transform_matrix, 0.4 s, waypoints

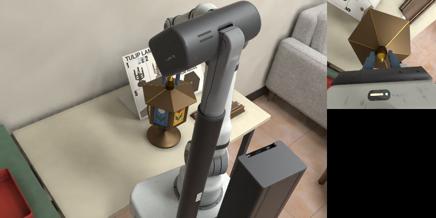R 432 -82 1048, -1 0 -100, -49 -87 1, 38. Base. Camera -428 477 1826, 63 -40 -67, -47 -88 8
matrix: 0.869 -0.495 -0.006 0.432 -0.495 -0.869 -0.003 -0.082 -0.004 0.006 -1.000 1.048; gripper: 0.038
base: 0.000 0.000 0.000

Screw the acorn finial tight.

matrix: 0.870 -0.493 -0.006 0.432 -0.493 -0.870 -0.003 -0.082 -0.004 0.006 -1.000 1.047; gripper: 0.034
base: 0.000 0.000 -0.001
